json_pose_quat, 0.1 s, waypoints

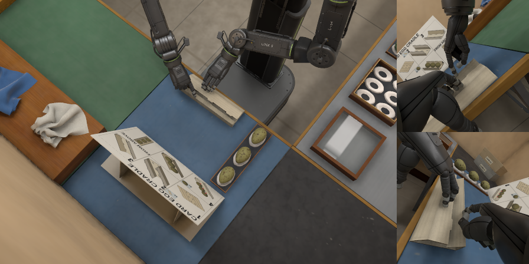R 426 -54 34, 1 4 -100, 35 94 5, 0, tips 27 65 80, 25 94 102, 5 34 54, -8 32 49, -18 31 46. L 338 6 26, 20 -1 -98, -98 3 -20, 81, tips 12 7 104, 18 -86 105, 4 -87 105, -11 -86 102, -23 -85 87. Base. Camera 890 391 1419, -24 -20 -95, -64 77 1
{"right": {"position": [0.426, -0.054, 0.034], "rotation": [0.002, 0.178, 0.984, 0.023], "gripper": 0.000, "thumb": [0.027, 0.065, 0.080], "index": [0.025, 0.094, 0.102], "middle": [0.005, 0.034, 0.054], "ring": [-0.008, 0.032, 0.049], "little": [-0.018, 0.031, 0.046]}, "left": {"position": [0.338, 0.006, 0.026], "rotation": [0.070, -0.693, 0.714, -0.072], "gripper": 0.081, "thumb": [0.012, 0.007, 0.104], "index": [0.018, -0.086, 0.105], "middle": [0.004, -0.087, 0.105], "ring": [-0.011, -0.086, 0.102], "little": [-0.023, -0.085, 0.087]}, "base": [0.000, 0.000, 0.000]}

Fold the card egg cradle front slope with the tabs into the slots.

{"right": {"position": [0.428, -0.057, 0.025], "rotation": [-0.004, 0.177, 0.984, 0.001], "thumb": [0.027, 0.066, 0.079], "index": [0.020, 0.078, 0.106], "middle": [0.005, 0.033, 0.054], "ring": [-0.008, 0.031, 0.050], "little": [-0.018, 0.032, 0.045]}, "left": {"position": [0.332, 0.004, 0.020], "rotation": [0.060, -0.709, 0.700, -0.061], "gripper": 0.067, "thumb": [0.013, 0.007, 0.104], "middle": [0.003, -0.079, 0.106]}, "base": [0.001, 0.000, -0.001]}
